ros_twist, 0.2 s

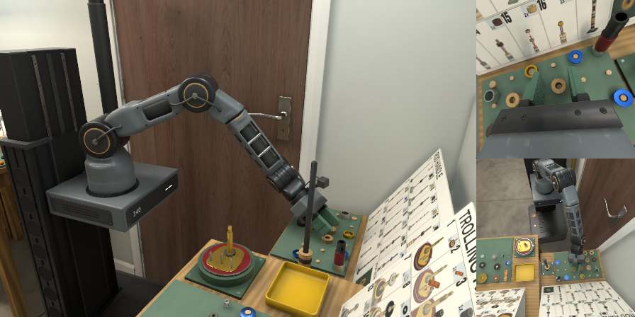R 712 100 52, 80 -21 -56, -25 -97 0, 41. Base. Camera 761 -742 567, -33 87 -37, 93 36 1

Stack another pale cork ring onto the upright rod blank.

twist: {linear: {x: 0.006, y: 0.000, z: -0.021}, angular: {x: 0.00, y: 0.00, z: 0.26}}
gripper: {position: 0.041}
cmd_vel: {linear: {x: 0.000, y: 0.000}, angular: {z: 0.00}}
